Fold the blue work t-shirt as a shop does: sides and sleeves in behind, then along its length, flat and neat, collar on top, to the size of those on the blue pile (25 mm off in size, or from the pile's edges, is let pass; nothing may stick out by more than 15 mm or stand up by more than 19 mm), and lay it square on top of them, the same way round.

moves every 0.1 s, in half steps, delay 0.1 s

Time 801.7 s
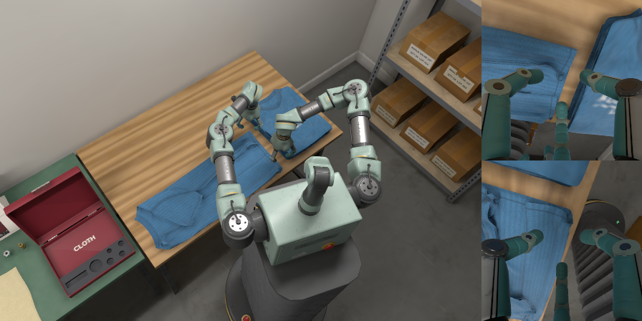C560 R557872478500600500540500408055t500464647i531518647m469518646e618780486 L524871517500600505511495599054t500535646i531482647m469482647e495800450

R500556500e496558501 L499556496e510556502
R500552498e498556500 L501550496e510556502
R499542496e500550500 L501540496e508552501
R499526496e500536498 L499526496e506540501
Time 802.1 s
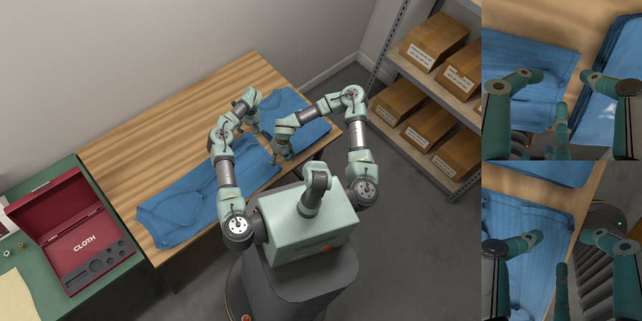C560 R557881479500600500540500408055t500464647i531518647m469518646e618788486 L524881517500600505511495599054t500535646i531482647m469482647e495808450

hold
hold
hold
hold
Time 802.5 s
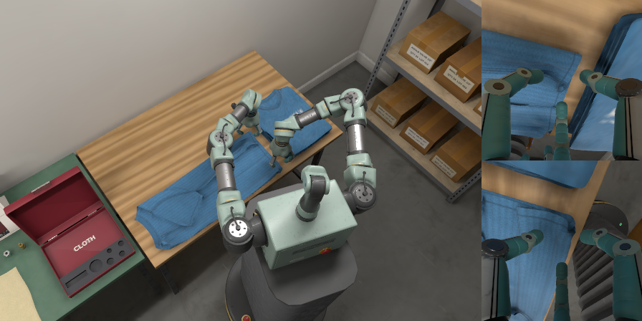C560 R557884478500600500540500408055t500464647i531518647m469518646e618792486 L524883517500600505511495599054t500535646i531482647m469482647e494812450

hold
hold
R498502498 L499500496
R498506498 L499504496498500500500
R496512497 L500512498
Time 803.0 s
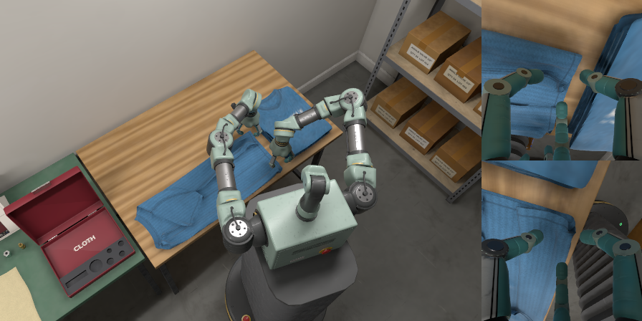C560 R556884479500600500540500408055t500464647i531518647m469518646e618792486 L524883517500600505511495599054t500535646i531482647m469482647e495812450

R496520497 L500520498496500499500
R494530497 L500530500496500501500
R492538497 L498536502494500501500
R492544497 L498544502494500501500
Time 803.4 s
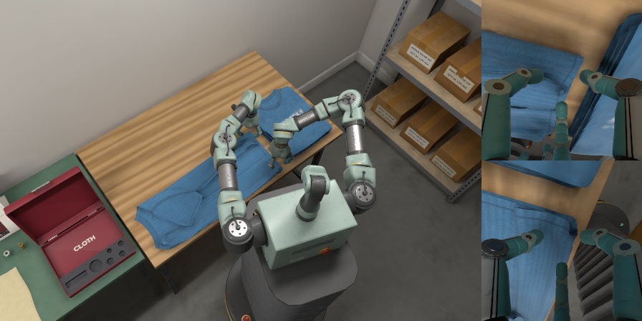C560 R556888478500600500540500408055t500464647i531518647m469518646e617794486 L524887518500600503511497599054t500535646i531482647m469482647e498814451

R494546497 L500548500
R496548497 L501548496
R496544497 L499544494
R498538498 L497538493500500500500
